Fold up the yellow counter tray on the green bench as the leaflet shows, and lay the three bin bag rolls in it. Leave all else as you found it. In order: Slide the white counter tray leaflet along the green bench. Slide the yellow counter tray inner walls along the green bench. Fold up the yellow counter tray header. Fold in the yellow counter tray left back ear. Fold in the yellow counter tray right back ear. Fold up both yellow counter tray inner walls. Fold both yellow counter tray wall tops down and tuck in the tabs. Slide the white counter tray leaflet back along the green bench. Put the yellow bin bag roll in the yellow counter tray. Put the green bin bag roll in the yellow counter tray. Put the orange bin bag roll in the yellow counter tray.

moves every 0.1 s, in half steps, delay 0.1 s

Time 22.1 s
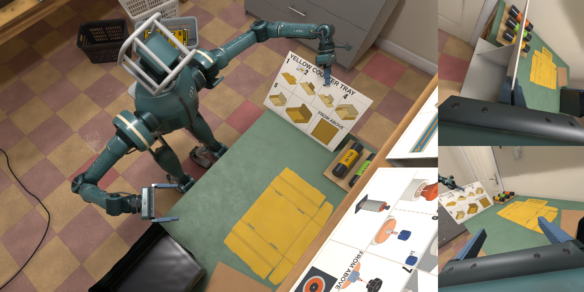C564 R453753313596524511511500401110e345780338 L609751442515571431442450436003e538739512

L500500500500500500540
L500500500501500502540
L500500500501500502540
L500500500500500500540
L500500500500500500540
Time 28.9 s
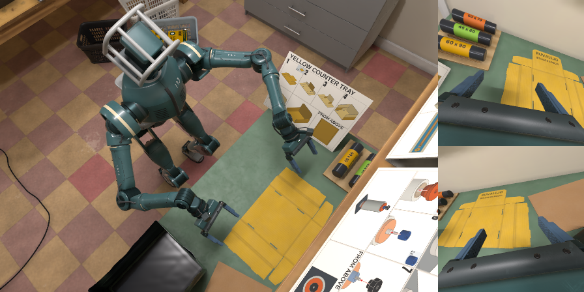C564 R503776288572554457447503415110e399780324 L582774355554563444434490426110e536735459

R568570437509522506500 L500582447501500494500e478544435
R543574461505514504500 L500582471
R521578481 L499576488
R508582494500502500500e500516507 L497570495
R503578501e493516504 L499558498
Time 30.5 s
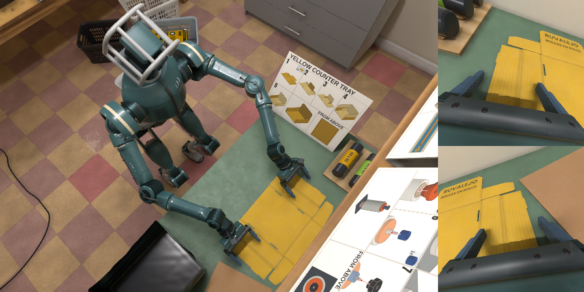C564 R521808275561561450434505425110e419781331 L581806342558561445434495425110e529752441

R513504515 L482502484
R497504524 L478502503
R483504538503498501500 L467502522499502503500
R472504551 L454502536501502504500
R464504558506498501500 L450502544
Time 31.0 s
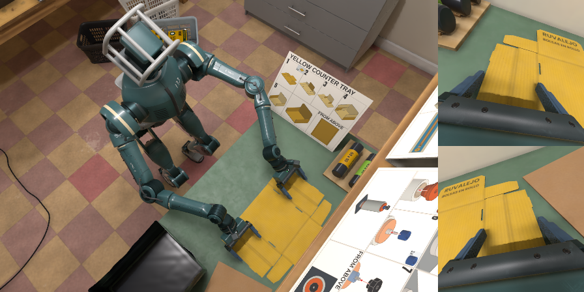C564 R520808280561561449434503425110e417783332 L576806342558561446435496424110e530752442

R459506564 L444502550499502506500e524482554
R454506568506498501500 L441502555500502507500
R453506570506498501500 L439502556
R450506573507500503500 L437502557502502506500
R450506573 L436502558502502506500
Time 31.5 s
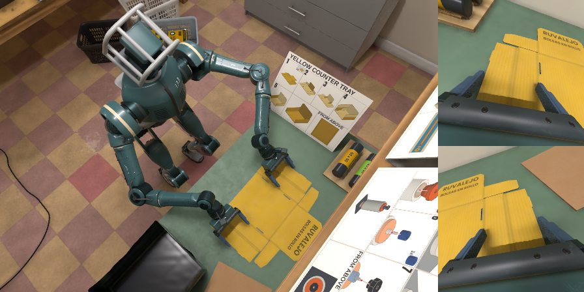C564 R508808294560563450434503425110e403790331 L564806356557563447435496424110e536748457

R450506573508498502500 L436502558500502507500e510492551
R451508574 L438500559500502507500e508488548
R451508574508498502500 L438502559502504506500
R453508570 L442502554
R457508568508498502500 L444500550501502504500
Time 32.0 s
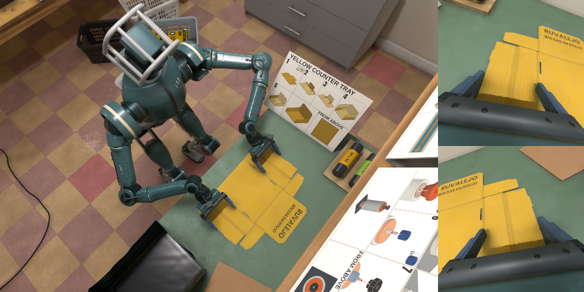C564 R493808311558565451434503425110e391794332 L549806373555566449435496424110e538746470

R461510563507498503500e470502501 L445500544499502506500
R466508557e473490492 L451500538499502506500
R473508538e477488491 L465500531
R479504519 L484496523
R485496506 L498488516499502503500
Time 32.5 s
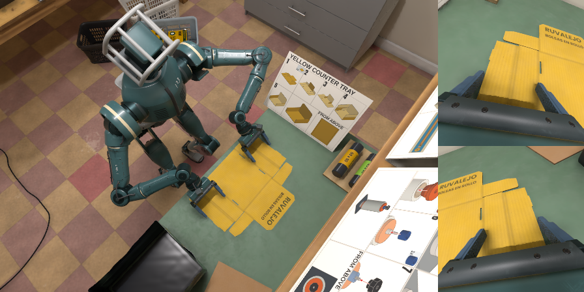C564 R483808323558566452434503425110e382794331 L539806386554567449435496424110e538747479

R488484496 L507478510
R494474495 L503474505
R498476497 L502476503
R500484500 L503484501e499484503
R500494500
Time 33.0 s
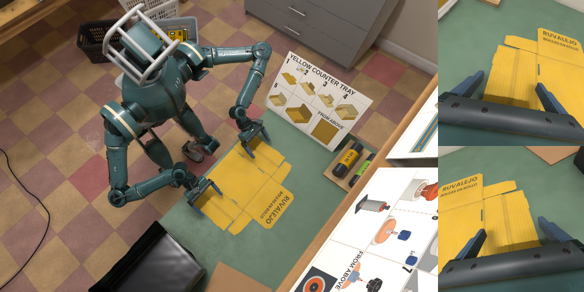C564 R480804323558567454434505425110e381792330 L539801388553568449434495425110e538745483

hold
hold
hold
hold
R543488524498480501500 L548490439503496501460
R583476548496462501500 L595482377507494500460e497482393
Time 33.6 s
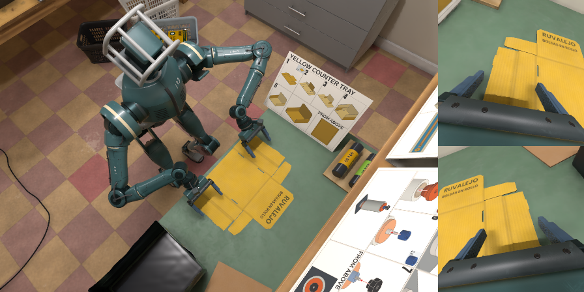C564 R481803324558568455436504424110e382792329 L540801387553568449434495425109e538743483

R591476552496458501500 L608482359507492500460e488480373
R577482546496462501500 L598482370507492500460
R556488537496472501500 L583484388506494498460
R538494525498480501500 L572488400504494499460
R520506511500490500500 L559494419504496499460
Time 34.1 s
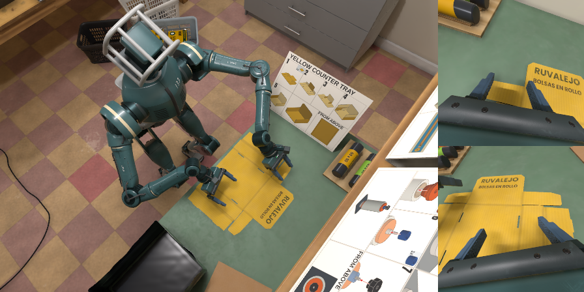C564 R501798336569567473463500407110e397790329 L566797353556571458440500420064e534741453

R505520504 L543496439502498499460
R500532500 L526504460501498497460
R500534500 L511514478499498498460
R500532500 L502532489500500500467
R500528500 L498550494
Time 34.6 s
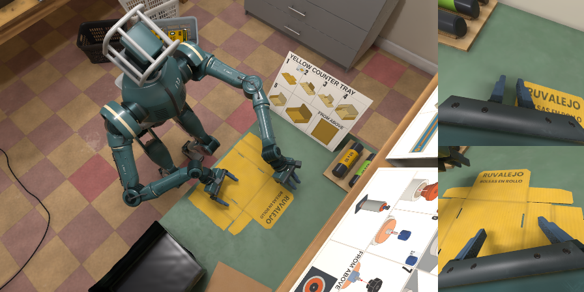C564 R503804337570567475466501406110e397792330 L574798341557572460442502419019e526745436

R500524500 L499550498
R500518500 L499538498
R498514501 L499522498
R497516499 L500514500
L500510500
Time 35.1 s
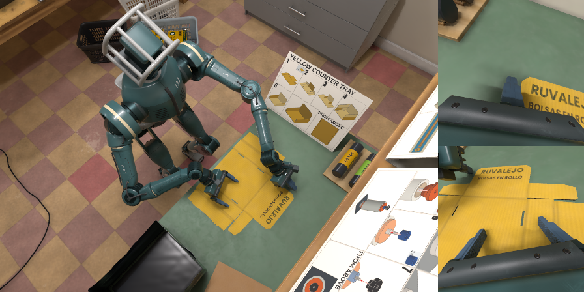C564 R503808337571565474466501406110e395793332 L573807341557572460441502419000e525751433

R500518500
hold
hold
R500526500 L494510492
R500534500 L490510485
R498542501 L485510478
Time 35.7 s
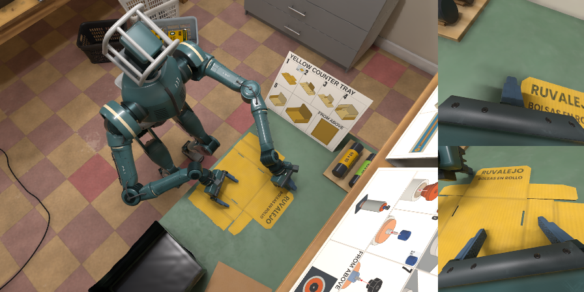C564 R503808337572564474466501406110e395794332 L573807340558571460442502419000e524751433

R497550502 L482508476
R497552502 L484508480
L488506482
L493504486
L493500486
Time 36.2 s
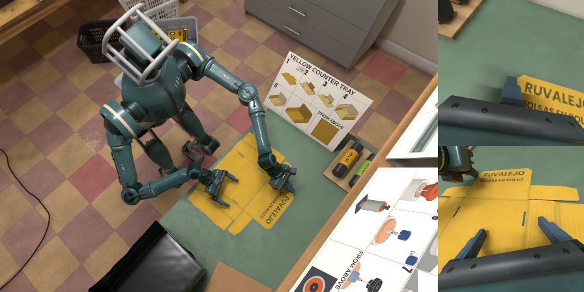C564 R504807337574562474466501406110e394795332 L571807338558572461442503418000e522752430

L494494487498502501500
L492486488494502499500
L490472492492502496500
L488462493489502491500
L483452500484504487500
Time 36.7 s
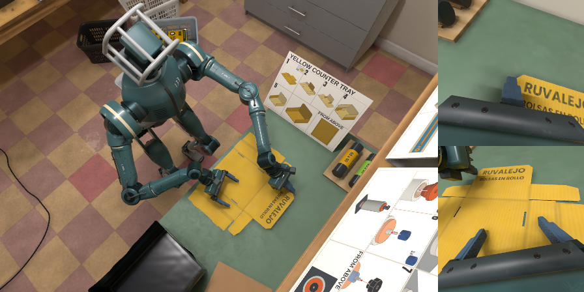C564 R504807337574562474466501406110e394795332 L571804337560569460443502418000e523750431

L478444503482504484500e527464540
L470440509480504482500e525464541
L465442512482504481500e522468543
L462450516483504482500e519474538
L466462514487504487500
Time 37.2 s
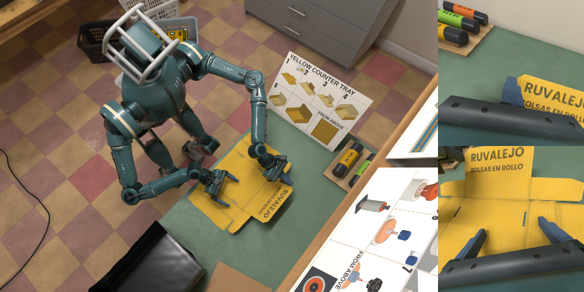C564 R504807337574562474466501406110e394795332 L566790341570551450442500419000e529742441

L483486500
L503510486503504505500
L522534475513510515500
L534552475517522522500
L536566482518538519500
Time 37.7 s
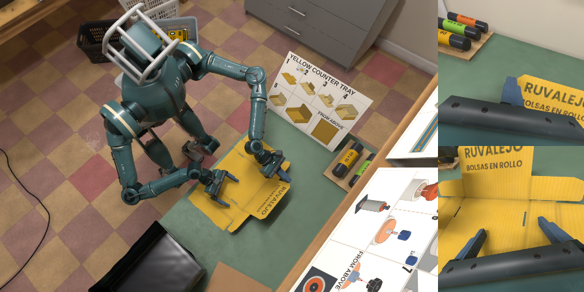C564 R504807337574562474466501406110e394795332 L565788342569549448440500420000e530741443

L537566497513550513500
L526554502507550507500
L516542502505546504500
L509530499502538503500
L509522499501524502500
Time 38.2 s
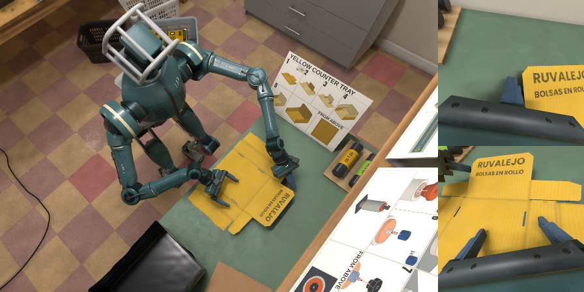C564 R504807337574562474466501406110e394795332 L572802341539562432413500450000e532746447

L505514497500512500500
hold
hold
L503506498
hold
L499506496
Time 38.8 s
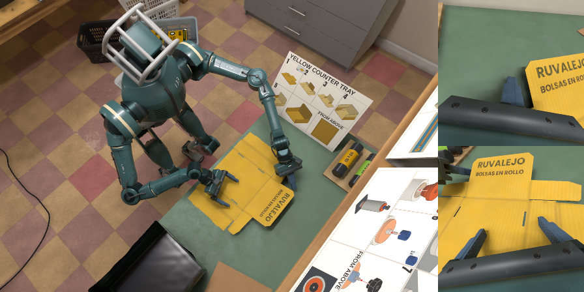C564 R504807337574562474466501406110e394795332 L572805341531562428408500461000e533748448

L493506486
L488504479501502502500
R494550499505502514500 L487502477
L490498482502504499500
L492494488502512499500
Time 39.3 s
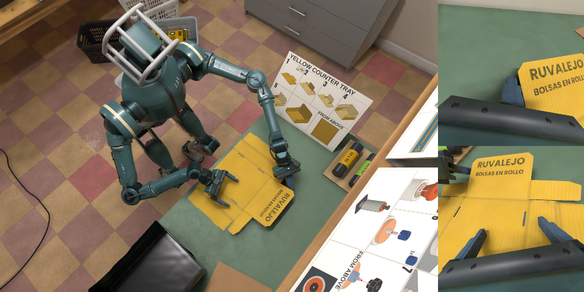C564 R504807337574562473466501406110e394795332 L570805337530563428408499462000e531749445

L489482495501520502500
L481460501501522502500
R494548499 L470438509500518500500
L448418526497512499500e520428554
L429416548494504499500e519410579
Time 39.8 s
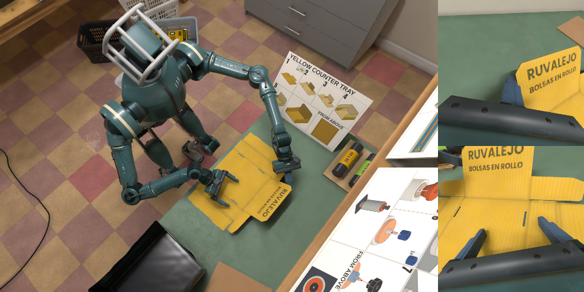C564 R504807337574562473465501406110e394795332 L565794340519563425403500476000e533747450

L412440567490500500500e517430593
L405472574487498499500e515476596
L410502566487494499500e513524583
L418520558487488499500e509554564
L430536547491490501500e505556547
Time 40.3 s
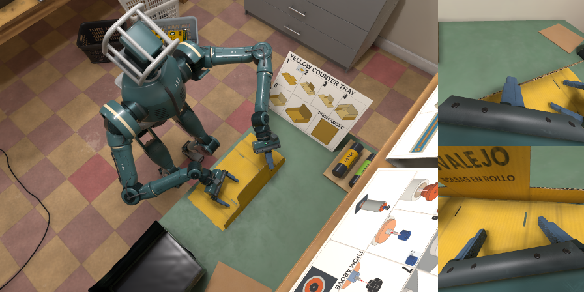C564 R504808337574562473465501406110e394795332 L544785358524556421404501471000e538736473

L440544536494496502500e503548529
L457538522
L477524509
L494506495
L508486480502504503500
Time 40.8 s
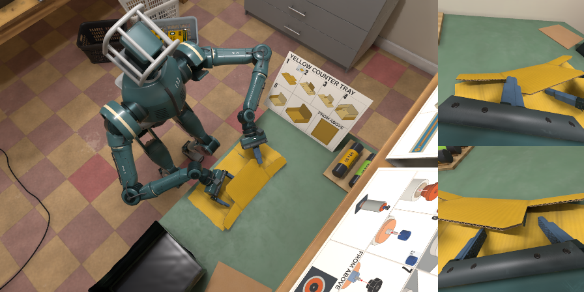C564 R504808337574562473465501406110e395795332 L535791366529552420406501467000e538746480

L534468460505510504500
L555462446508514504500
L571474437509512503500e491430441
L575492432511508502500e488448429
L574510435512494504500e488488421
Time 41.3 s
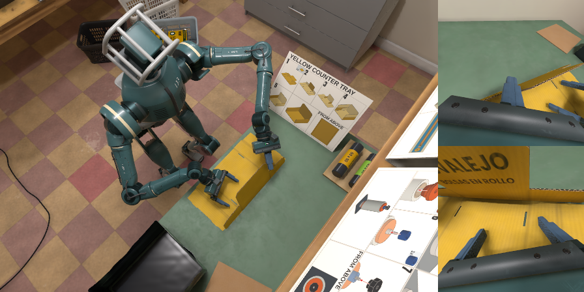C564 R503808337574562473465501406110e395795332 L547783354520557421403500475000e538735472

L572528442516478506500
L564532469526468509500
L553520503535468512500
L541504535542478515500
L533494555545492520500
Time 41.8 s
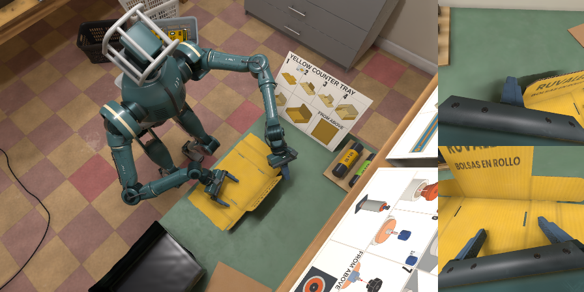C564 R503808337574562473465501406110e395795332 L563787347529575441410500456000e533733452

L532510551545502523500
L533538531543506521500
L523566516536506517500
L511580509524504510500
L506578505513500505500
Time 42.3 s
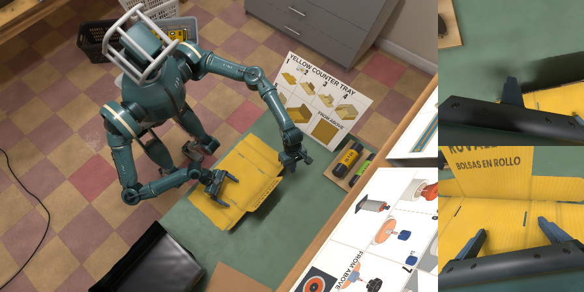C564 R503808337574562473465501406110e395795332 L570795357513595471409500458000e528737440

L503564501
L503542498503500501500
L503526498
L501514497
hold
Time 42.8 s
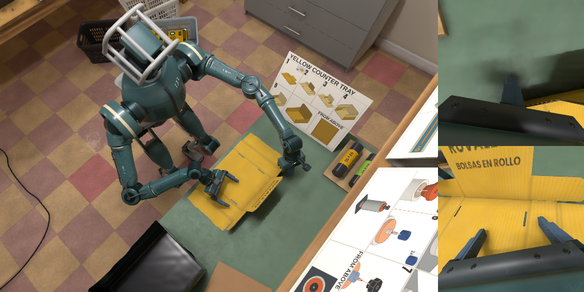C564 R503808337574562473465501406110e394795332 L570807358511596476409500459000e526745434

L503504498
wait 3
L502506496
L504508495
L504508495
hold
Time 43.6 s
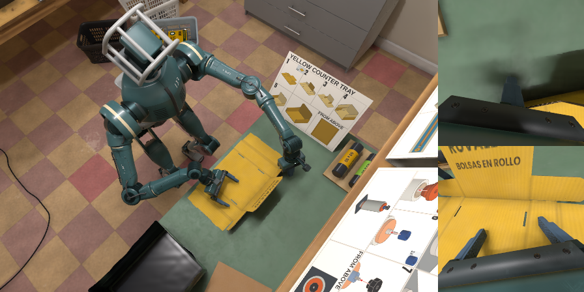C564 R503808337574562473465501406110e394795332 L570807357511596476409500459000e525745434

hold
L501504497
L486500497504500502500
L473494499507502503500
L470486513503502501500
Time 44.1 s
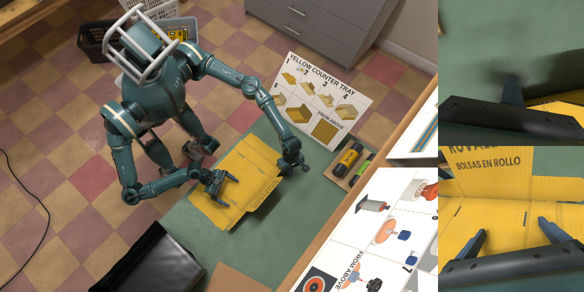C564 R504808337574562473465501406110e394795332 L568807357510597477409500459000e525745434

L475478531494500499500
L471474539487500495500
L457474536480502492500
L439478524474504491500
L418482507468506488500
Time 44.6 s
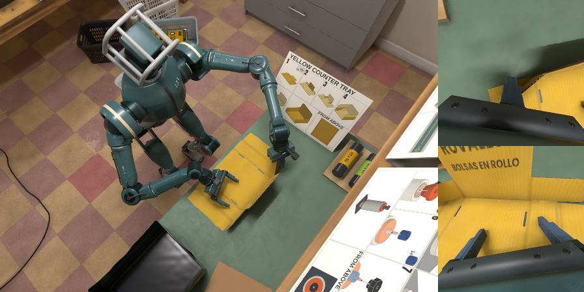C564 R504808337574562473465501406110e394795332 L558800366515593467409501460000e534735453

L406490489465506488500
L409500470469506490500e500486510
L424510452476506492500
L441518434485506496500
L459518450489506498500
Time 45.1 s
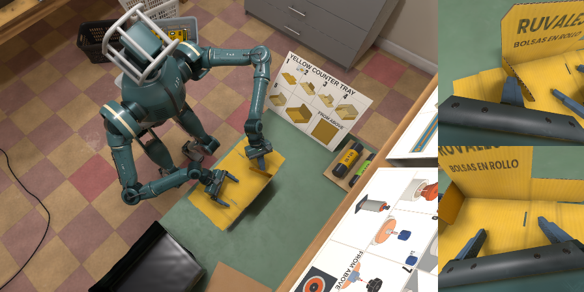C564 R504808337574562473465501406110e395795332 L536798359523578442407500464000e536730462

L480508509489504498500
L481504561488504496500
L452508571488506496500e515522572
L426518548488506496500e509528542
L432528507489508498500
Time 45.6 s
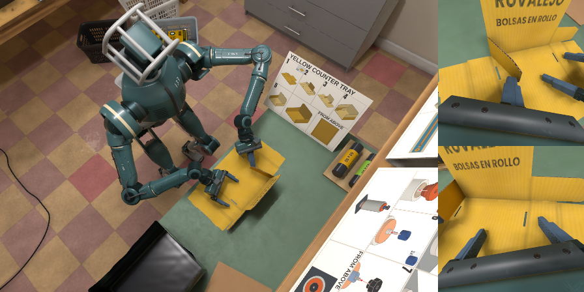C564 R504808337574562473465501406110e394795332 L525800367522570432405500469000e537736469

L454538483493510497500
L479540483497508499500
L494540492
L502538496
L501544502
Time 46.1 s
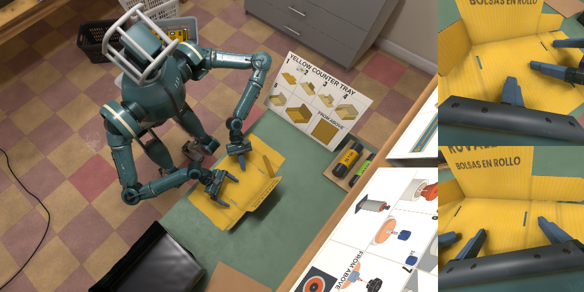C564 R503808337574562473465501406110e395795332 L516806365520565427403500474000e538744467

Le499512496
hold
hold
hold
R496514498503502512460
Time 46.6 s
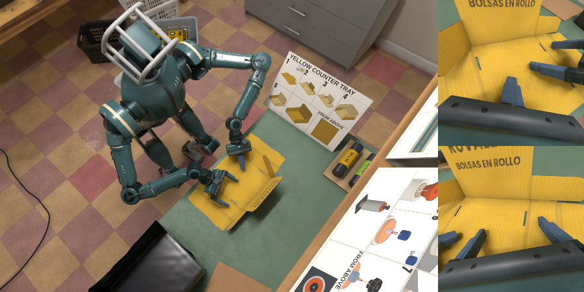C564 R503807337574562473465501406110e394794333 L516806364520563425403500475000e538746467

R494478495505502514460
R492442474506500515460
R490418449507500517460
R488432419511498527460
R491446397514496534460
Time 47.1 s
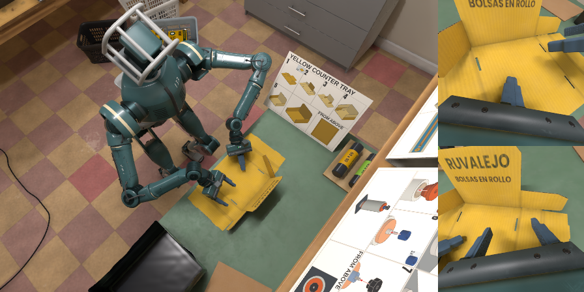C564 R501795330565572476465500406078e398787328 L516806364520563425403500475000e538746468

R507460393513494537460
R526474400515494536460
R538492416512494533460
R543508435509496528460
R545520445506498523462
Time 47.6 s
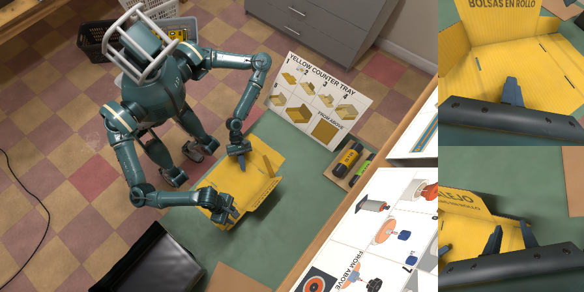C564 R505788304540591488470501405033e414767323 L516806364520563425403500475000e538746468

R542536455505498518500
R534558468503500515500
R521576481501500512500
R510582490
R504570495
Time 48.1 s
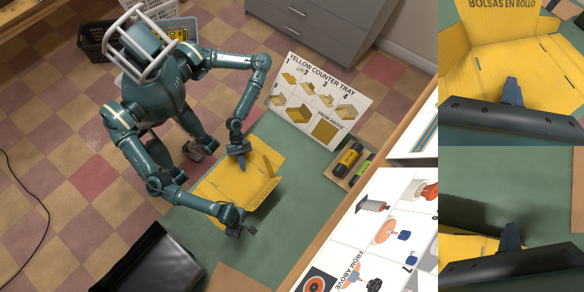C564 R513800296526596493471501404000e432758331 L516806364520563425403500475000e538746468

R503544498
R500520510501500504500
R492502524503500508500
R477488530501500502500
R458478526498500494500
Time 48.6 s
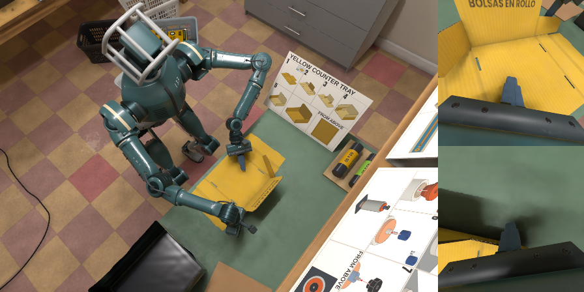C564 R512807299524597493471500404000e431762332 L516806364520563425403500475000e538746468

R452474533494500485500
R458474545493498476500e409554472
R472480565491496470500
R487486584491496465500
R509494591491494465500
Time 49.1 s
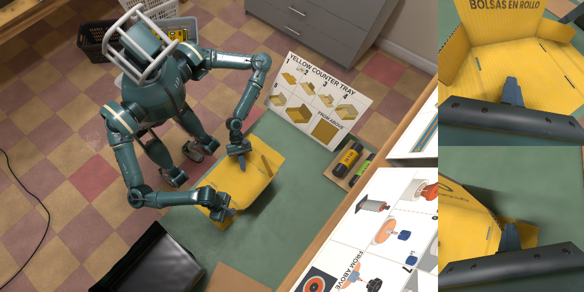C564 R501799313544589487473500404000e410774324 L516806364520563425403500475000e538746468

R527504586493494471500
R548514571495494479500
R565518557497494485500
R531516535498494489500
R469508511499496488500
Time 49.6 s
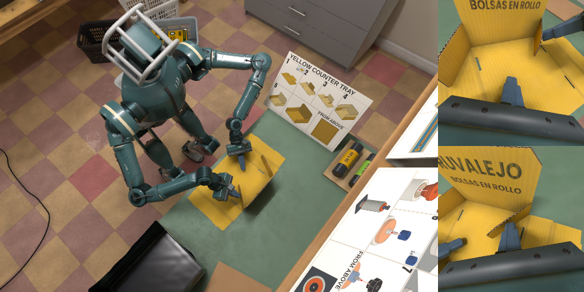C564 R511800333563576485478500403000e407784328 L516806364520563425403500475000e538746468

R429506517498496487500
R428510551498494487500
R452512554498496489500
R479508526
hold
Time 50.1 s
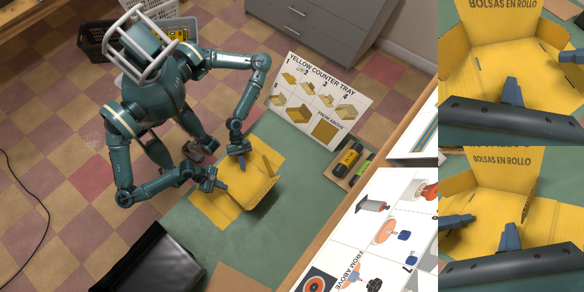C564 R496801342572568486481500402000e391789328 L516806364520563425403500475000e538746468

hold
hold
hold
hold
R507506496
hold
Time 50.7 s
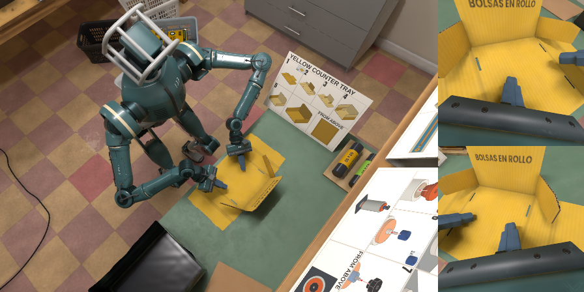C564 R495801342571569486481500402000e390789328 L516806364520563425403500475000e538746468

hold
R498502497501502502540 L500540507511498505540
R471500493502512503540 L502516506511498505540
R444496489502524503540 L502490511512496504540
R434494484504530502540 L509472528509490503540e501464516
